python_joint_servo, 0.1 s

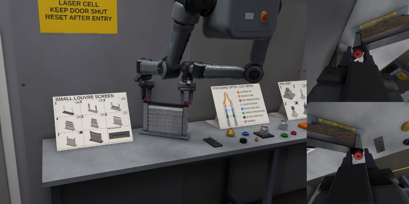R joints 3 3 -49 97 37 -98 36, 342 -11 226, 0 0 -100, -40 -92 0, 39. L joints 22 -2 -3 69 -42 -91 -34, 530 154 225, 0 0 -100, -98 -18 0, 39. Torso joints 740. Base. Camera -867 986 643, 82 -52 -26, -53 -85 2
right.servo_j([0.058, 0.059, -0.858, 1.684, 0.639, -1.707, 0.635])
right.gripper.move(0.039)
left.servo_j([0.377, -0.042, -0.058, 1.206, -0.728, -1.593, -0.597])
left.gripper.move(0.039)
torso.move(0.740)
base.move(0.000, 0.000, 0.000)

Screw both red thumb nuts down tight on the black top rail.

right.servo_j([0.024, 0.052, -0.792, 1.704, 0.421, -1.696, 0.299])
left.servo_j([0.343, -0.049, -0.092, 1.252, -0.491, -1.604, -0.311])
